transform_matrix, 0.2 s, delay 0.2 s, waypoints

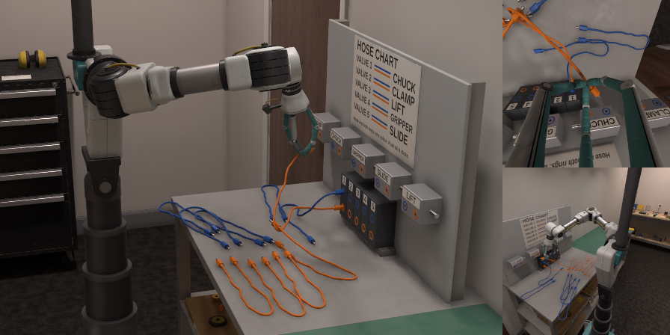R 595 -17 223, 24 12 -96, 54 80 24, 1, tips 0 -6 199, 9 3 197, -5 2 198. Base. Camera -233 -2191 1025, 28 90 -34, 96 -29 1
matrix: -0.802 0.545 0.245 0.595 0.583 0.804 0.122 -0.017 -0.130 0.240 -0.962 0.223; gripper: 0.001; thumb: 0.000 -0.006 0.199; index: 0.009 0.003 0.197; middle: -0.005 0.002 0.198
base: 0.000 0.000 0.000

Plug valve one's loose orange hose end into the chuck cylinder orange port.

matrix: -0.507 0.818 0.272 0.635 0.851 0.525 0.007 -0.023 -0.137 0.235 -0.962 0.221; gripper: 0.000; thumb: 0.000 -0.002 0.197; index: -0.006 -0.003 0.191; middle: 0.000 0.000 0.196
